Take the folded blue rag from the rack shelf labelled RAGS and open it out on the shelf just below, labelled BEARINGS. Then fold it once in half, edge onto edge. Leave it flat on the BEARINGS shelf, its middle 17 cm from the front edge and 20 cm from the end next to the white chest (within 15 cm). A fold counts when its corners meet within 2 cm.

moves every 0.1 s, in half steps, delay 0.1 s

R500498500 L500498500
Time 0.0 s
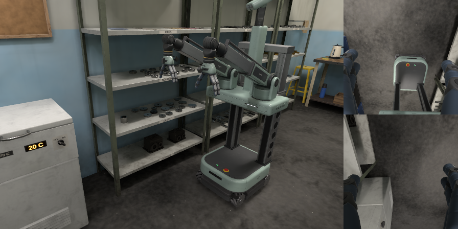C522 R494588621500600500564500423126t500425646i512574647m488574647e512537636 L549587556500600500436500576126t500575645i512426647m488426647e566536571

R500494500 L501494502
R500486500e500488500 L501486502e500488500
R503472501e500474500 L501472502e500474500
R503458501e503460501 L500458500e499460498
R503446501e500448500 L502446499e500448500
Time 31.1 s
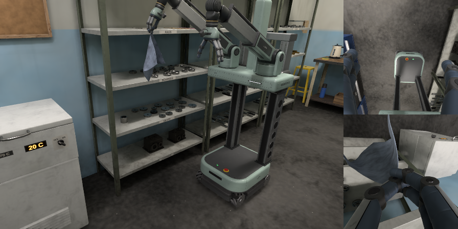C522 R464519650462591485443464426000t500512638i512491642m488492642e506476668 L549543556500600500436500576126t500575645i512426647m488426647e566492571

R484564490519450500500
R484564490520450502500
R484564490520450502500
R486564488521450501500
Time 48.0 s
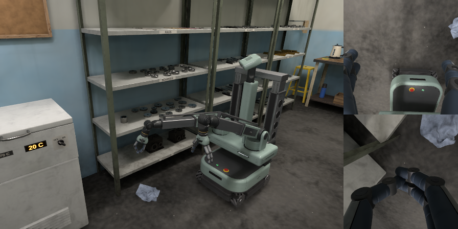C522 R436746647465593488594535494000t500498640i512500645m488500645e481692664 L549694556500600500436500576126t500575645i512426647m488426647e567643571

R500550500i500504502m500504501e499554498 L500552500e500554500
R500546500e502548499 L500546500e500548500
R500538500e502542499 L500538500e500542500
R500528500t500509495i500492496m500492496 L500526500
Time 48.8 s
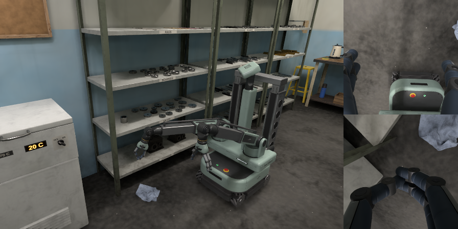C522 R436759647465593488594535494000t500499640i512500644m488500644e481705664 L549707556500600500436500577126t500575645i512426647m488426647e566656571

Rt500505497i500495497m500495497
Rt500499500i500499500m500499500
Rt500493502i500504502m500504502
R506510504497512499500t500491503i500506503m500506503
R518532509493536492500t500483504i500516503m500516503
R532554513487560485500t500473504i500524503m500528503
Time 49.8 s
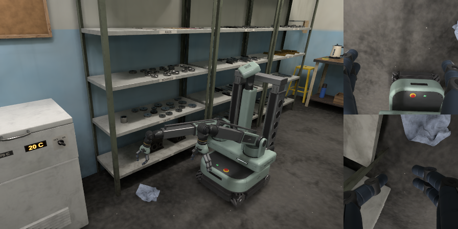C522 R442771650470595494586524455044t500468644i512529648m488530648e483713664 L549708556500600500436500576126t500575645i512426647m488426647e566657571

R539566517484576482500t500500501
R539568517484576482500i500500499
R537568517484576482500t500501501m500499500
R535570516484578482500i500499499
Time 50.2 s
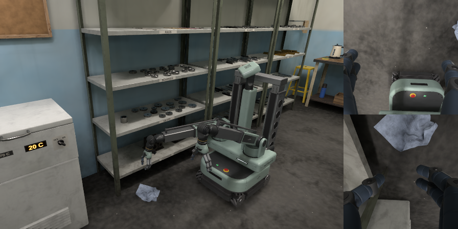C522 R449783653478597496557509419049t500466645i512532647m488532647e486723665 L549708556500600500436500576126t500575645i512426647m488426647e567657571

R535570516486578483500t500501500i500499500
R534572514489578487500t500501500i500499500m500499499
R532572515494578489500t500501500
R532574513496578489500
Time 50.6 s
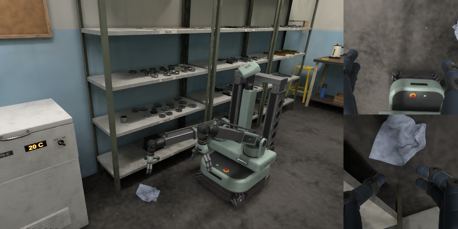C522 R456796656486599496513498401047t500467645i512531647m488531647e487733668 L549708556500600500436500576126t500575645i512426647m488426647e567657571

R531576511497580490500
R531576511497580490500
R531576511497580490500
R530576514497580490500
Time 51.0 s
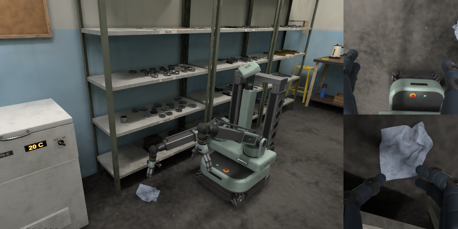C522 R461810658491600499465496406046t500468645i512531647m488531646e490744668 L549708556500600500436500576126t500575645i512426647m488426647e567657571

R530576514497580490500
R530576514497580490500
R530576514497578490500
R525564511498566492500
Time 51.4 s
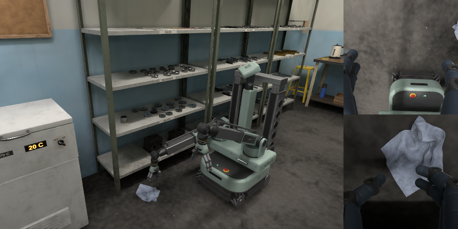C522 R467824660497600500425498434046t500468645i512531647m488531646e491756669 L549708556500600500436500576126t500575645i512426647m488426647e567657571

R515540508498542494500
R507514502499518498500
hold
hold
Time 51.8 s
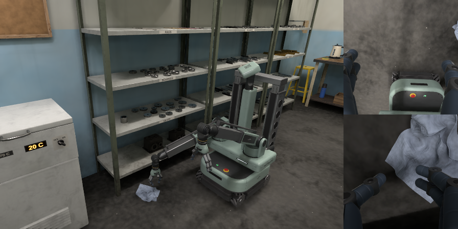C522 R470833662501600500409500459046t500468645i512531647m488531646e492763671 L549708556500600500436500576126t500575645i512426647m488426647e567657571

hold
R500544494501484502500t500502500i500498500m500498500
R503586489499472504500t500510498i500492499m500493499
R503604491499472504500t500505499i500496499m500497499
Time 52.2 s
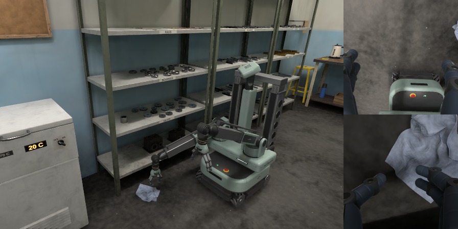C522 R470834661500600500409500458046t500468645i512531647m488531646e492765671 L549708556500600500436500576126t500575645i512426647m488426647e566657571

R503584495t500513497i500490498m500490498
R501548497t500497501i500502500m500501501
hold
hold
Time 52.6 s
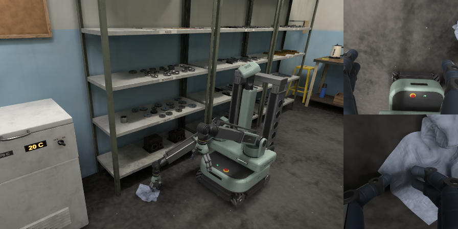C522 R471850660498600499415498447028t500478644i512523645m488524645e493778669 L549708556500600500436500576126t500575645i512426647m488426647e567657571

R500498500i500502501
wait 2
R500500500
R500504500
R500506500
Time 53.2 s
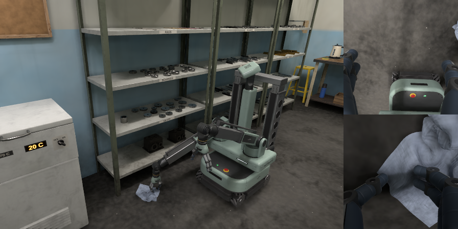C522 R471850660498600499415498447039t500471645i512528647m488527647e493779669 L549708556500600500436500576126t500575645i512426647m488426647e566657571

R500506500
R500506500
R500506500
R500508500
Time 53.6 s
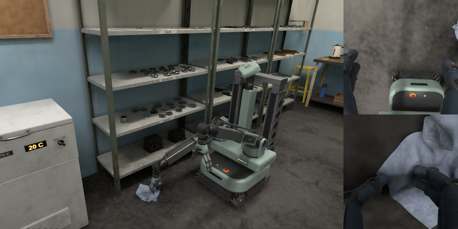C522 R471852660498600499415498447039t500471645i512528647m488527647e493780669 L549708556500600500436500576126t500575645i512426647m488426647e566657571

R500508500
R500508500
R500506500
R500506500
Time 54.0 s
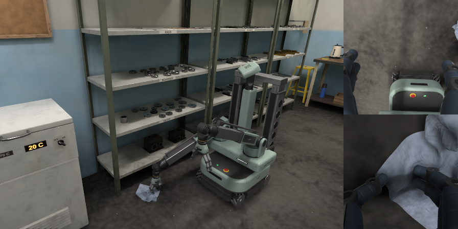C522 R471854660498600499415498447039t500471645i512528647m488527647e492782669 L549708556500600500436500576126t500575645i512426647m488426647e566657571

R500506500
R502508499
R500498500m500501500
Ri500501500
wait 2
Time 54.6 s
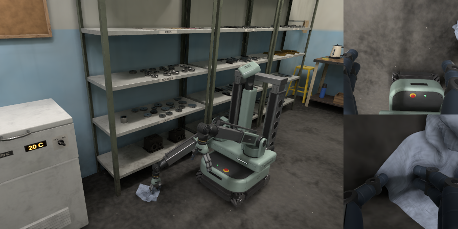C522 R470854660498600499415498447039t500471645i512528647m488528647e492782669 L549708556500600500436500576126t500575645i512426647m488426647e566657571

hold
Rm500501500
Rt500499501
R502500499
R502502499t500501500i500498500m500499500
Rt500505499i500496499m500496499
Rt500510497i500492498m500492498
R500504500t500514496i500490497m500489497
Rt500511497i500492498m500492498
Rt500504500i500496500m500496500
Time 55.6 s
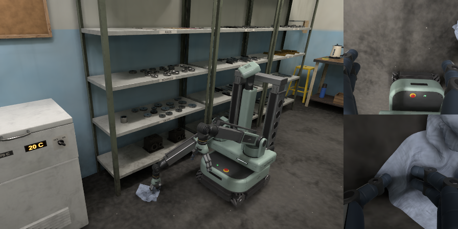C522 R471854660498600499415498447025t500479643i512522645m488522645e492783669 L549708556500600500436500576126t500575645i512426647m488426647e566657571

R503500501t500499501m500499501
R503502501t500497502i500500502m500501502
hold
Rt500497501
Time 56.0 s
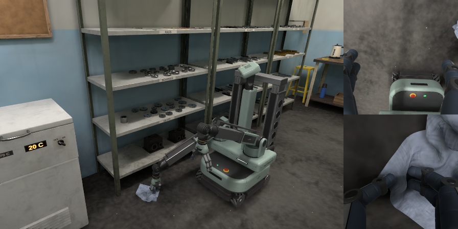C522 R471855660498600499415498447019t500483643i512519645m488518645e493783669 L549708556500600500436500576126t500575645i512426647m488426647e566657571

Rt500498501
Rt500498501i500501501m500502501
Rt500496501i500503501m500504501
Rt500494501i500505501m500505501
Rt500493501m500506501
Rt500493502i500506501m500506501
Rt500495502i500504501m500505501
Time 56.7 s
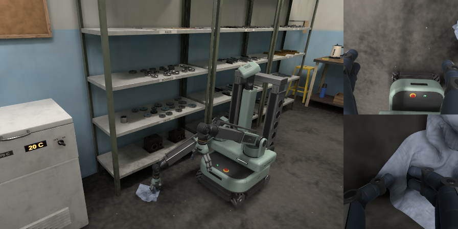C522 R471854660498600499415498447023t500479644i512520646m488520646e493782669 L549708556500600500436500577126t500575645i512426647m488426647e566657571

hold
Rt500497501i500502501m500502501
R500504500t500502500i500498500m500498500
Rt500505498i500495499m500495499
Rt500510497i500492498m500491498
Rt500513496i500490497m500490497
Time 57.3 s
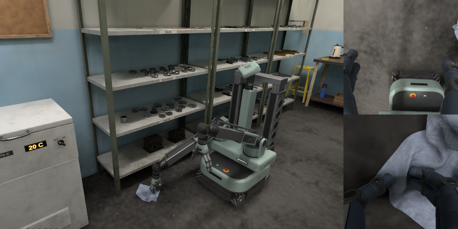C522 R471854660498600499415498447022t500481644i512520645m488520645e492782669 L549708556500600500436500576126t500575645i512426647m488426647e566657571

R503502501i500491498m500491498
Rt500507498i500492498m500493498
R501502502i500495500m500495500
Rt500501501i500498501m500498501
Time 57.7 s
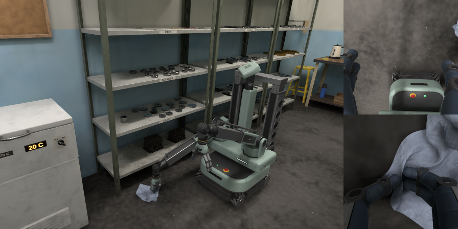C522 R471855660498600499415498447003t500491641i512511643m488511643e493783669 L549708556500600500436500576126t500575645i512426647m488426647e566657571

R501502502t500498502i500500501m500501501
R503504501t500497503i500501502m500502502
Rt500496502i500502502
Rm500503502
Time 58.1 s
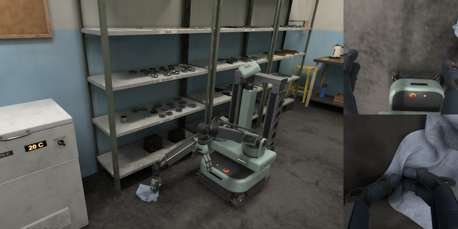C522 R471855660498600499415498447004t500490643i512511644m488510644e493783669 L549708556500600500436500576126t500575645i512426647m488426647e567657571

hold
R501504502t500496502i500503502
Rt500496502m500504502
Rt500498502i500502502m500502502
Rt500501502i500499502m500499502
R500504500i500498502
Rt500502501i500497501m500497501
Rt500504500i500496500m500496500
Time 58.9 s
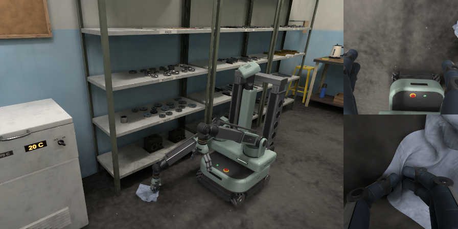C522 R471854660498600499415498447004t500489645i512510646m488510646e493782669 L549708556500600500436500576126t500575645i512426647m488426647e567657571

Rt500505500i500495500m500495500
R500506500i500495500m500495500
R500506500t500506500i500497500m500495500
R500506500t500507499i500499499m500494500
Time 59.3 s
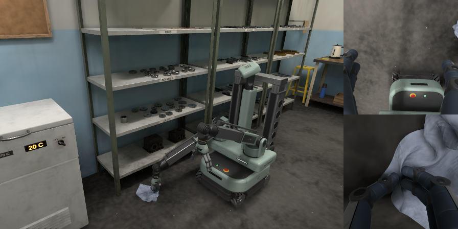C522 R471854660498600499415498447001t500489647i512509647m488507647e493782669 L549708556500600500436500577126t500575645i512426647m488426647e567657571

R500504500t500504498i500497499m500497499
Rt500510495i500491497m500492496
Rt500516492i500487495m500488494
Rt500519491i500486494m500486493
hold
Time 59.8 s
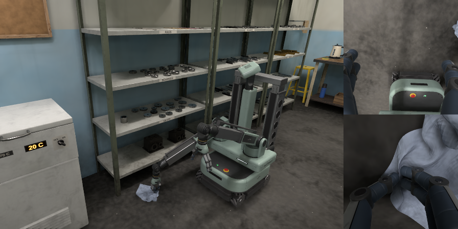C522 R471854660498600499415498447000t500489647i512507647m488506647e492782669 L549708556500600500436500576126t500575645i512426647m488426647e566657571

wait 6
R500488500
R498476501
R497454499
R500440500
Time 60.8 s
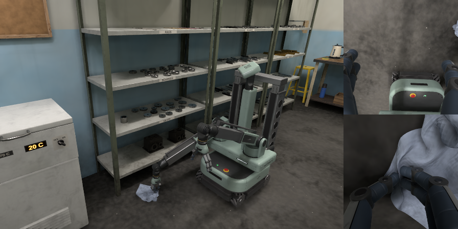C522 R471852660498600499415498447000t500490646i512506647m488506647e493781669 L549708556500600500436500576126t500575645i512426647m488426647e566657571

R500424500
R500420500
R500442500
R500470500
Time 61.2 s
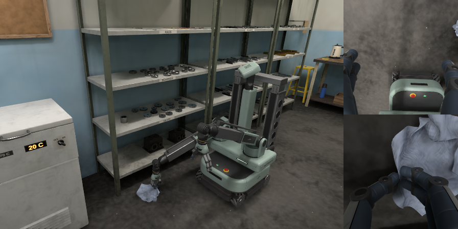C522 R471841660498600499415498447000t500490646i512506647m488506647e493770670 L549708556500600500436500576126t500575645i512426647m488426647e566657571

hold
hold
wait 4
R499500498
hold
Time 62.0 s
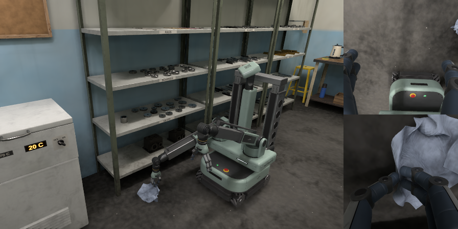C522 R471837660498600499415498447000t500490646i512506647m488506647e493767670 L549708556500600500436500576126t500575645i512426647m488426647e566657571

hold
R500498500
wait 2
R497458497500494500500
R496418493499490503500
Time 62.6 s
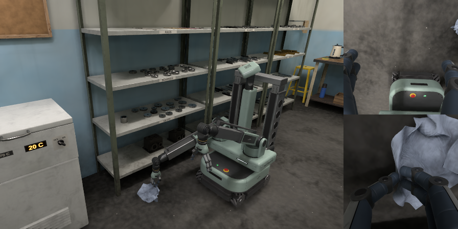C522 R471837660498600499415498447000t500490646i512506647m488506647e493768669 L549708556500600500436500576126t500575645i512426647m488426647e566657571

R493388492499486503500
R493384492499486504500
R492382490499484504500
R492382490499484504500
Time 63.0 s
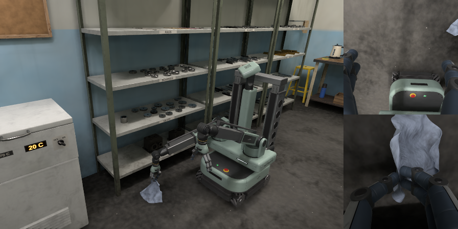C522 R469819658496600499420496440000t500490646i512506647m488506647e494754669 L549708556500600500436500576126t500575645i512426647m488426647e566657571

R492382490499484503500
R493384492499484503500
R493388492501480502500
R492392490501476504500
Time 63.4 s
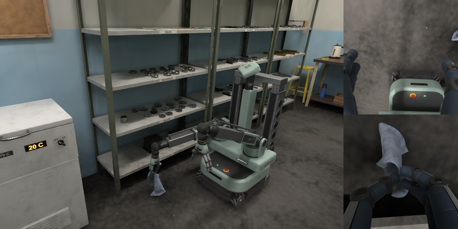C522 R468798657494600497427494432000t500490646i512506647m488506647e494736668 L549708556500600500436500576126t500575645i512426647m488426647e566657571

R491396490501468504500
R491398490502462506500
R489402491504458505500
R489404491504458505500
